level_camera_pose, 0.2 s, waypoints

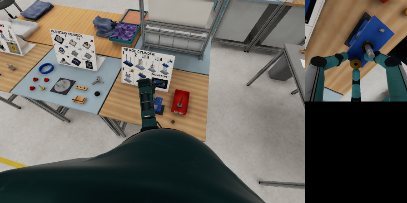R -27 762 471, 0 100 1, -15 1 -99, 41, tips 0 -29 153, 25 14 152, -25 15 152. Base. Camera 1720, 0 87 50, 100 0 0
R493691368500600501485501401041t500500500i500500500m500500500 B500500500

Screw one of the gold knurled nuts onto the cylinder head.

R493690368500600501483501401036t500506500i496498501m504498501
